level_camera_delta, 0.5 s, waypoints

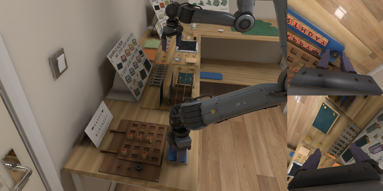R 150 526 1220, 0 100 0, -84 0 -55, 94. L 121 696 571, 0 100 0, 26 0 -97, 36. Base. Camera 735, -1 58 81, 100 2 0

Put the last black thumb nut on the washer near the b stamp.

R500500500 L475472494500474500500 B500500500
